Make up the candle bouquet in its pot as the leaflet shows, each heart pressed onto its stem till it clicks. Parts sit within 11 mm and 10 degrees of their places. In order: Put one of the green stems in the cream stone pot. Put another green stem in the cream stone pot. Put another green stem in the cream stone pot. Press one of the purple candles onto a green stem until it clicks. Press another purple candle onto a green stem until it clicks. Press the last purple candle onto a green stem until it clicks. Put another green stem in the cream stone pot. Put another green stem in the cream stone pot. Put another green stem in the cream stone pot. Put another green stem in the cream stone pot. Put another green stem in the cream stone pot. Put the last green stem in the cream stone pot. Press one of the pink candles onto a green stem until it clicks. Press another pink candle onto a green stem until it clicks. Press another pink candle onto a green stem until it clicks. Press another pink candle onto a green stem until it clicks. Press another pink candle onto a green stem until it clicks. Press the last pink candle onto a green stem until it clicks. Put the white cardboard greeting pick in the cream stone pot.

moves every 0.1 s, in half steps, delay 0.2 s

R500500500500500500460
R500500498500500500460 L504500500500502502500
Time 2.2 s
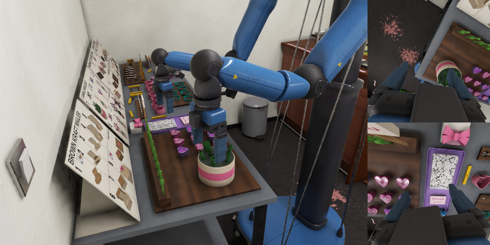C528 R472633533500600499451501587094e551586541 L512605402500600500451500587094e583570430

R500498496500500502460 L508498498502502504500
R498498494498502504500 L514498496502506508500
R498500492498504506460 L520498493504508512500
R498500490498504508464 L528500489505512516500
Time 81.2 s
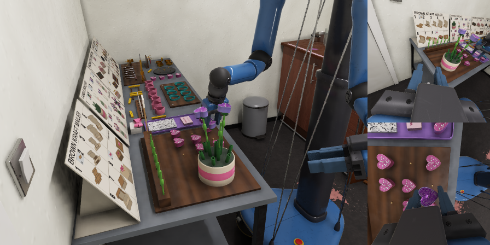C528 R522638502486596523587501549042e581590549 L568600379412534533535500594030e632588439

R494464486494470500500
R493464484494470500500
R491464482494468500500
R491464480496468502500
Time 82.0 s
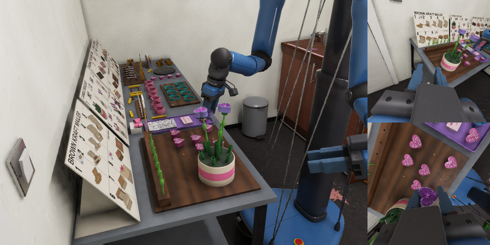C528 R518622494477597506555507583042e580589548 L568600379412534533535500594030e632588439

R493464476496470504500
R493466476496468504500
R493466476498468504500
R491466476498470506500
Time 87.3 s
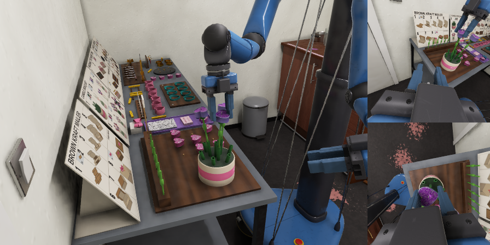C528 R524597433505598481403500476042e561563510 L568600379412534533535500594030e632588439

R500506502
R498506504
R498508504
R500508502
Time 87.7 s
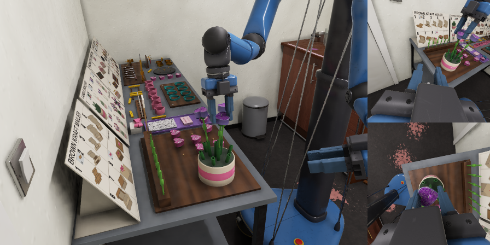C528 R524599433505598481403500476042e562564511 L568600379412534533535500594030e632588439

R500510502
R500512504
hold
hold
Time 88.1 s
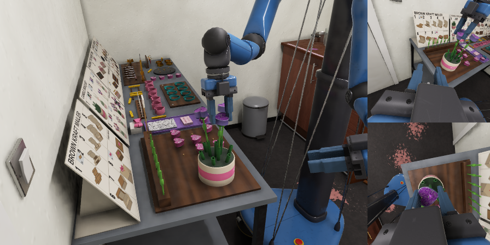C528 R524599433504598480403499476042e562564511 L568600379412534533535500594030e632588439

R500510502
R500506502
R500504502
R500500500
R502496500
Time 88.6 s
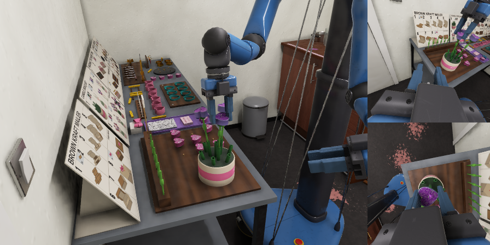C528 R524599434504598480403500476042e562564511 L568600379412534533535500594030e632588439

R502494500
R500494502502500500500
hold
hold
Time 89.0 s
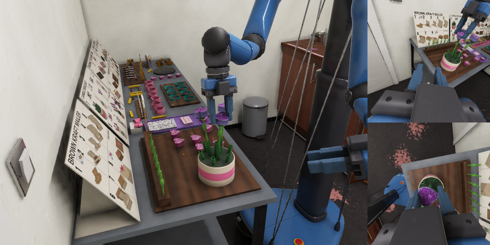C528 R524599433505598481403500476042e562564511 L568600379412534533535500594030e632588439

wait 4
R502498502
hold
hold
R500502504
R500504504
R500504504
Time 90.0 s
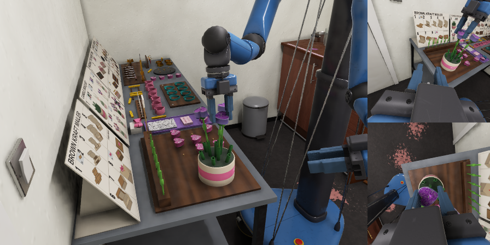C528 R524599434504598481403500476042e562564511 L568600379412534533535500594030e632588439

R500504502
hold
hold
R500502502502500500515
hold
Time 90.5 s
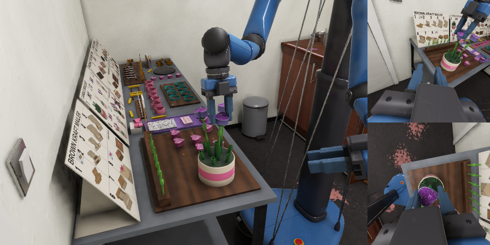C528 R524599434504598481403500476042e562564511 L568600379412534533535500594030e632588439

hold
hold
hold
hold
R502498500
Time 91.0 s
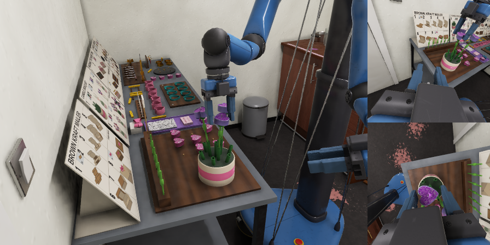C528 R524600434505598481403500476057e562564511 L568600379412534533535500594030e632588439

R502494502
R500488504
R498480504
R498474506
R500472506
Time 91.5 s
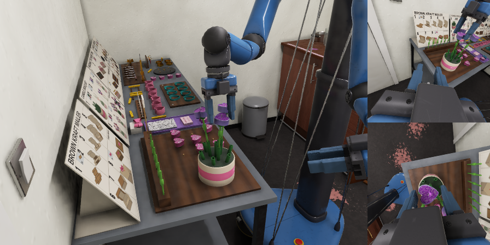C528 R524598434505598481403500476057e561564511 L568600379412534533535500594030e632588439

R500472504
R498478504
R498486504
hold
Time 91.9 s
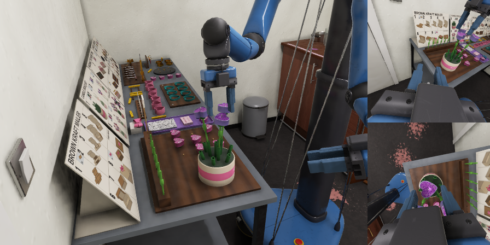C528 R524592435505598481403500476057e561563510 L568600379412534533535500594030e632588439

R500498500
hold
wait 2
R494496504498500500473
R486492508496504500500
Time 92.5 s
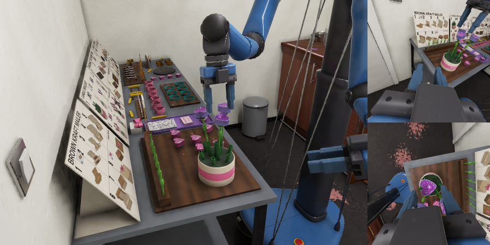C528 R523591436505598481403500476057e560563510 L568600379412534533535500594030e632588439

R476488515494506500500
R467486521492508502500
R453484532490512502500
R443484538488516502500
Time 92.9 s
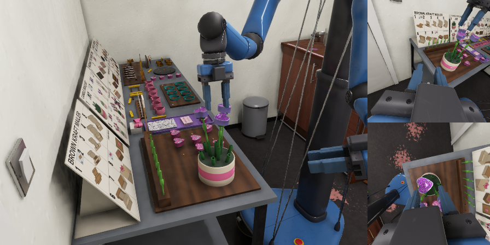C528 R519589438503597478402499479031e559564513 L568600379412534533535500594030e632588439

R437488540486518502500
R435498542488518500500
R437510544490518500500
R439520544488518500500
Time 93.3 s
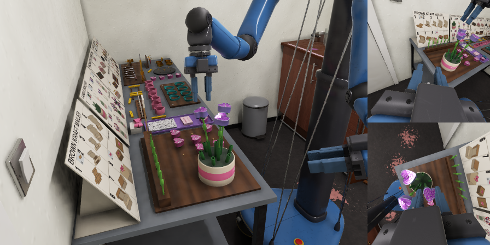C528 R507586446499595469400496492030e554567520 L568600379412534533535500594030e632588439

R443530544490518500500
R445536542492518500500
R449544540492518500500
R451548538492518500500
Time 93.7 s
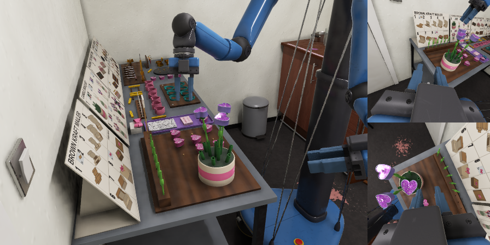C528 R493591456494592462400496506030e551571528 L568600379412534533535500594030e632588439

R453552536492516500500
R455554534492516500500
R457556532492516500500
R459558529492514500500
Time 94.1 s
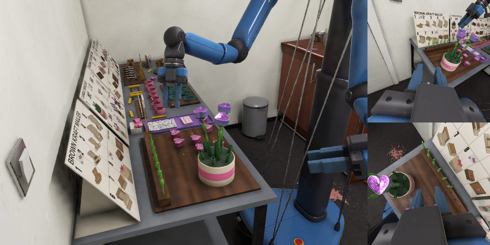C528 R482602464489590457402497519030e551574535 L568600379412534533535500594030e632588439

R459558527492514500500
R461560525492514500500
R463558523492514500500
R465556521492512500500
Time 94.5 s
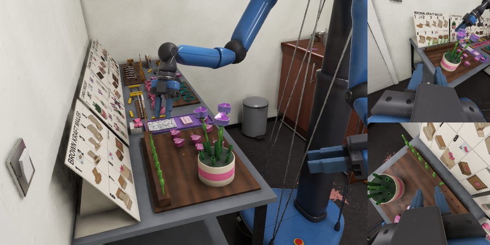C528 R473616471484587453405499530030e550575540 L568600379412534533535500594030e632588439

R472550509494508500500
R482542497498506500500
R492528490
R496516490
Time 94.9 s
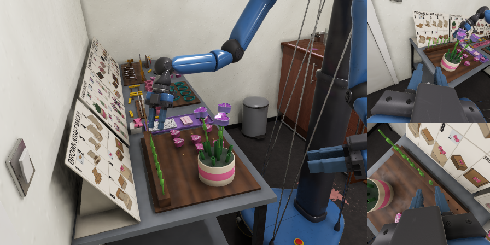C528 R466628474481585450407501538030e548574541 L568600379412534533535500594030e632588439

hold
hold
hold
R500500500
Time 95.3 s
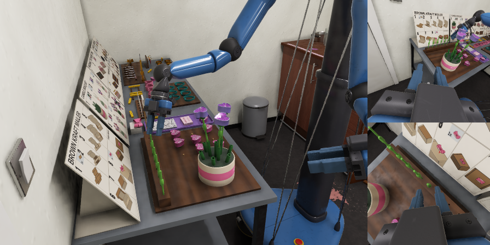C528 R465631472480585451408501538030e547573540 L568600379412534533535500594030e632588439

hold
hold
hold
hold
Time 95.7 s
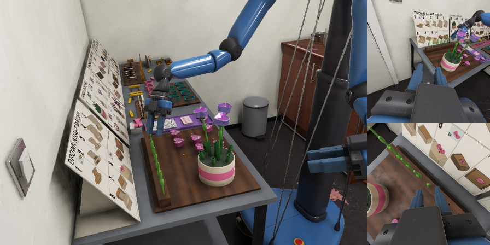C528 R465631472480585451408501538030e546573540 L568600379412534533535500594030e632588439

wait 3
R498506496
R496512494
R494520490
R494528486
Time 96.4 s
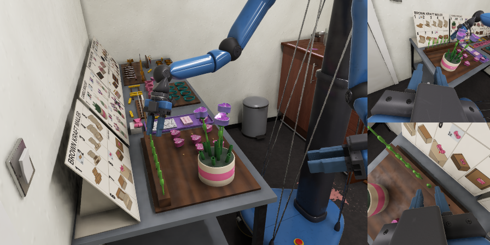C528 R464633472480585451408501538030e546572539 L568600379412534533535500594030e632588439

R493532484
R493528484
R496520488
R498512492
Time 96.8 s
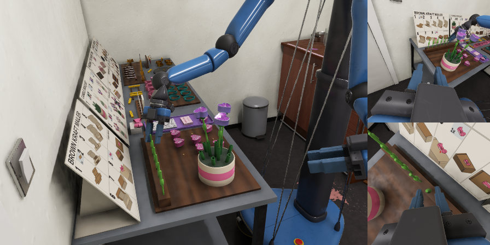C528 R463639468480585451408501538030e541567535 L568600379412534533535500594030e632588439

R500506496
hold
hold
R500498500500500500495
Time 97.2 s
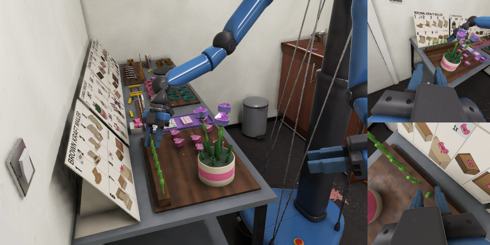C528 R463641467480585451408501538030e540565534 L568600379412534533535500594030e632588439

hold
hold
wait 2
R500500500500500500495
hold
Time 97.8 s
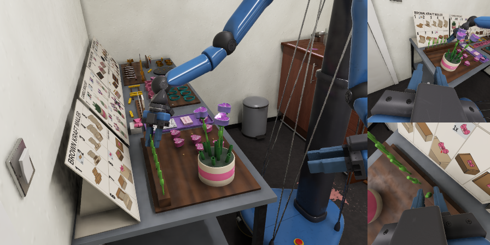C528 R463641467480585451408501538025e540565534 L568600379412534533535500594030e632588439

R500498500500500500495
hold
R500500502500500500495
hold
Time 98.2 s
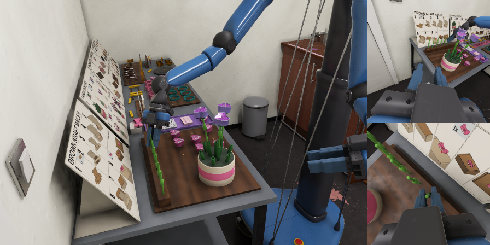C528 R462641467480585451408501538015e539565534 L568600379412534533535500594030e632588439

R500500500500500500497
hold
R502500500500500500497
hold
hold
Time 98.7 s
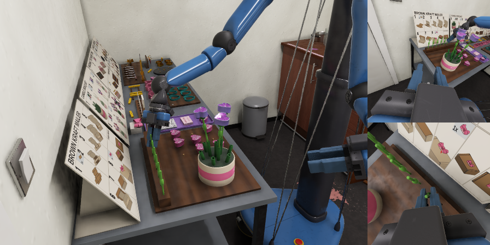C528 R462641467480585451408501538011e539565534 L568600379412534533535500594030e632588439

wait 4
R500502500
hold
hold
hold
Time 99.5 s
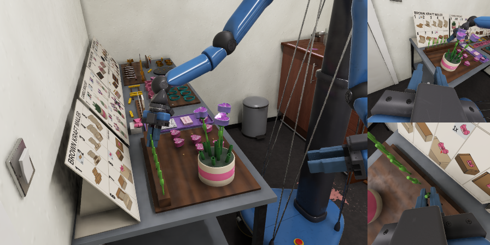C528 R462641467480585451408501538011e539565534 L568600379412534533535500594030e632588439

R500494500
R500484500
R502472500
R502462500
R500456500
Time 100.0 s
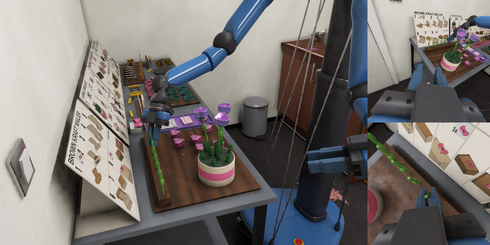C528 R462639467480585451408501538011e541566535 L568600379412534533535500594030e632588439

R502454500
R508454502498496498500
R520454499498492496500
R542456499496484494500
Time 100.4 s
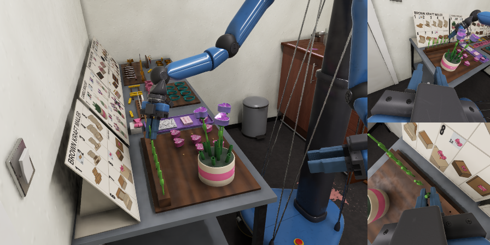C528 R463629467481585451407501538011e543569536 L568600379412534533535500594030e632588439

R564464498492476492500
R572468496490474492500
R576470489490472492500
R576472485488470490500
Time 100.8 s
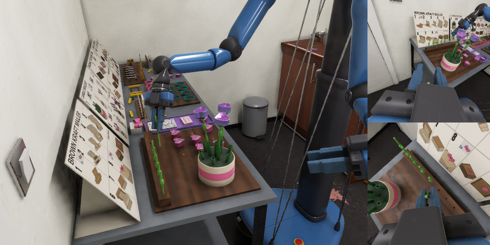C528 R473620467491583445403506525011e549575540 L568600379412534533535500594030e632588439

R573476483488472490500
R571476484486472492500
R569478484484472493500
R565478484484476493500
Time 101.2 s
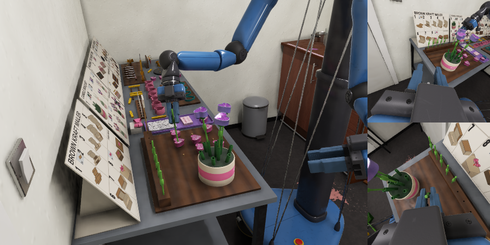C528 R490614463508578438401513503011e554578541 L568600379412534533535500594030e632588439

R560482486486480494500
R548490488488484496500
R534498491492488498500
R520506493496494498500
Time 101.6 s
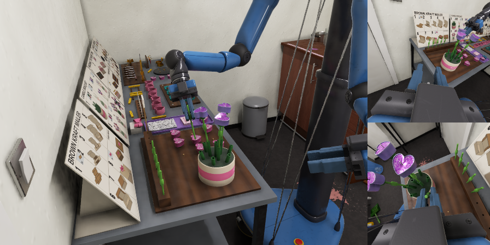C528 R504610460523570432403517485011e558581543 L568600379412534533535500594030e632588439

R508512496
R502510498
hold
hold
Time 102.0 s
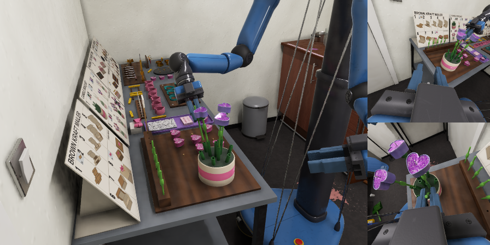C528 R507612459526568431403517480011e559581543 L568600379412534533535500594030e632588439

hold
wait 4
R500502502
R500506502
R502512500
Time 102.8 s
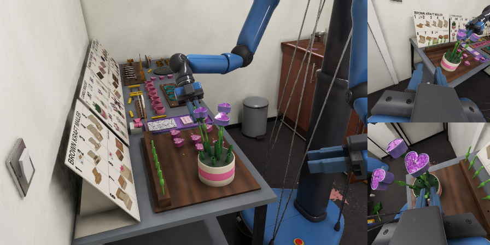C528 R507612459526568431403517480011e559581543 L568600379412534533535500594030e632588439

R504516498
R506518496
R506518496
R504518496
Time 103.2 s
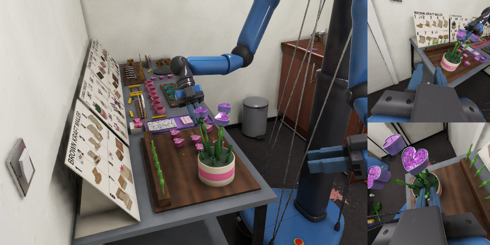C528 R508615458526568431403517480011e560582543 L568600379412534533535500594030e632588439

R504518496
R504516496
R504514496
hold
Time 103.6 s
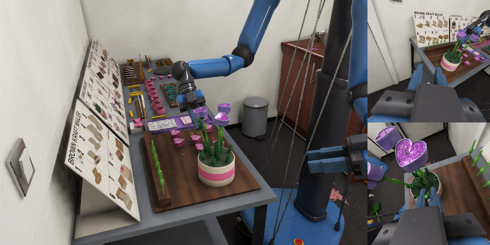C528 R509620457526568431403517480011e560582543 L568600379412534533535500594030e632588439

hold
R500500500500500500519
hold
hold
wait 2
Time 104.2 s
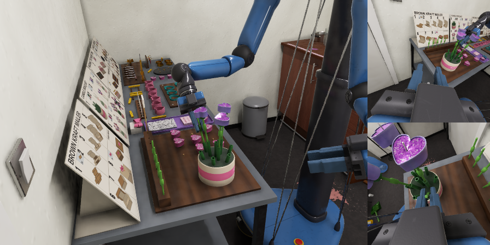C528 R509620457526568431403517480012e560582543 L568600379412534533535500594030e632588439

hold
R500498502
R500494506
R496490510
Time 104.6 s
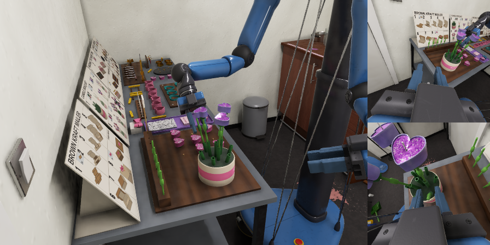C528 R509620457526568431403517480030e560582543 L568600379412534533535500594030e632588439

R493482518
R491476524
R491474526
R493474524
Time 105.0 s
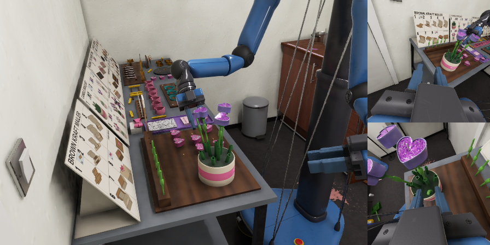C528 R508617461526568431403517480030e560582544 L568600379412534533535500594030e632588439

R495482518
R494488512
R498494506
R500498502
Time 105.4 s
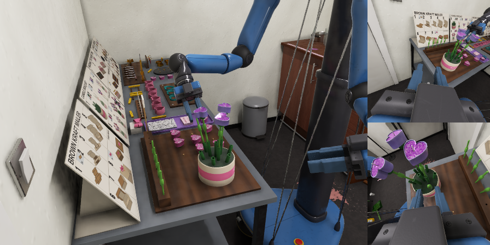C528 R506613465526568431403517480030e560582546 L568600379412534533535500594030e632588439

hold
hold
R496502506502502500500
R490506514504506502500
R483510525506510502500
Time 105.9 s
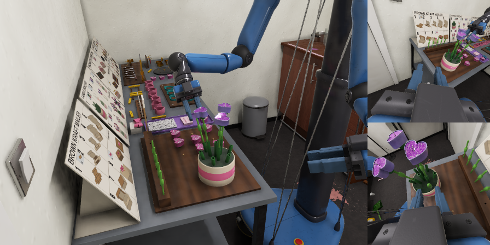C528 R506613466526568432403517481030e560583546 L568600379412534533535500594030e632588439

R477512531510514504500
R467516531512518506500
R457520526514524506500
R450520514514528506500
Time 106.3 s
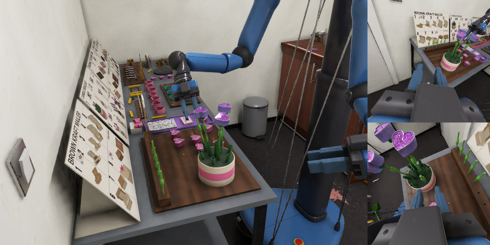C528 R500616472517573434401515492030e561584548 L568600379412534533535500594030e632588439

R446518502512528506500
R446518490510530506500
R443518482508530508500
R443518478508530510500
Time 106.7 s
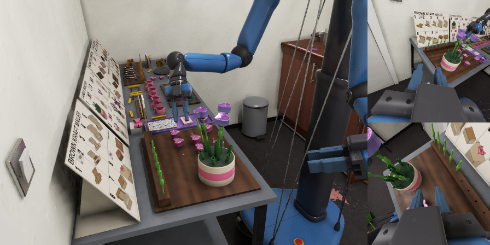C528 R489620473500580440402512515030e559582547 L568600379412534533535500594030e632588439

R441518474506532510500
R443520472504530508500
R445522472502528508500
R457526473502520508500
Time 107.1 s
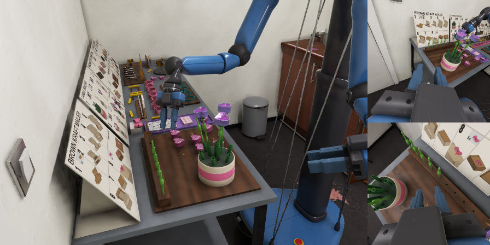C528 R476625467482582446408505538030e555579541 L568600379412534533535500594030e632588439

R471528477500512504500
R483524485500506502500
R494516490
R498508494
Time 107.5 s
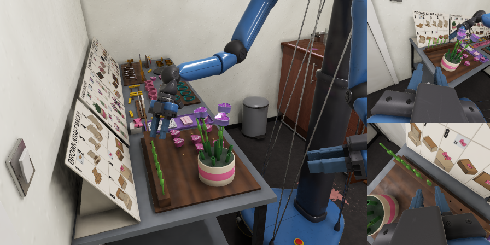C528 R468630462474582449412501548030e551574537 L568600379412534533535500594030e632588439

hold
hold
hold
R500506498
R496512494
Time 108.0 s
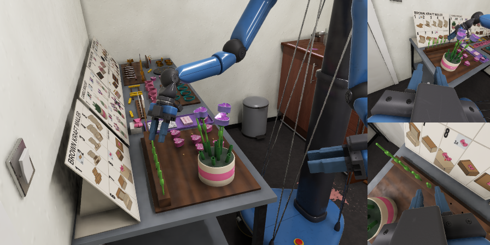C528 R468631462473582449412501548030e550574536 L568600379412534533535500594030e632588439

R492520488
R489526482
R491528482
R491526484
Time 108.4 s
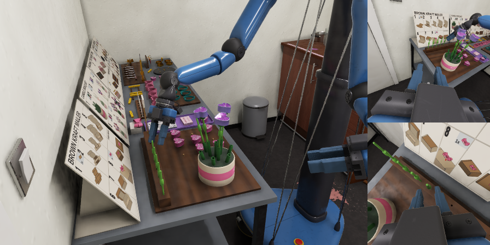C528 R467635460473582449412501548030e547570533 L568600379412534533535500594030e632588439

R494520488
R496512492
hold
R500500500
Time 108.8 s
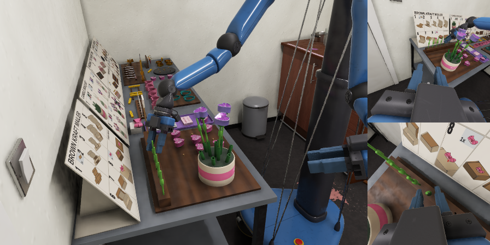C528 R465641456473582449412501547030e542564529 L568600379412534533535500594030e632588439

hold
R500500500500500500495
hold
hold
